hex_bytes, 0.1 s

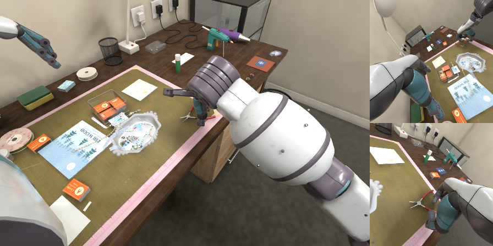R 56 460 443, 0 100 0, 16 0 99, 10, tips 24 36 133, 26 80 135, 9 54 93. L -390 266 400, 0 100 0, -61 0 -79, 119, tips 21 14 152, 30 -130 154, 6 -130 154. Camera 476, 0 74 67, 100 0 0

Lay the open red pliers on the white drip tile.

8037FF814800800800EB3800800800800800800800800800800800800800800800000800800800800800800800800800
